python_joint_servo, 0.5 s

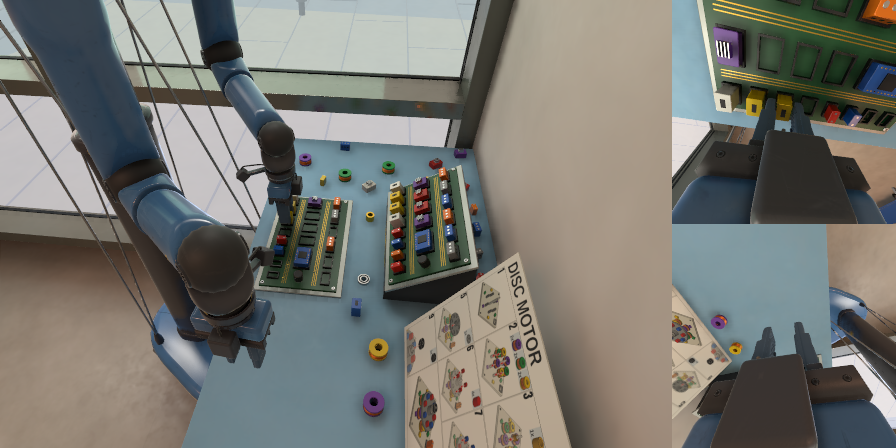R joints 40 -5 116 0 -112 51, 323 -418 189, 0 0 -100, -100 1 0, 30. L joints -49 -15 100 0 -84 54, 246 25 44, 0 0 -100, 8 -100 0, 25. Torso joints 830. Base. Camera 513 -674 761, -14 69 -72, 98 19 0
right.servo_j([0.695, -0.081, 2.030, -0.002, -1.948, 0.882])
right.gripper.move(0.030)
left.servo_j([-0.859, -0.267, 1.743, -0.005, -1.474, 0.941])
left.gripper.move(0.025)
torso.move(0.830)
base.move(0.000, 0.000, 0.000)

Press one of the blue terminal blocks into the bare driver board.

left.servo_j([-0.850, -0.285, 1.844, -0.005, -1.558, 0.931])
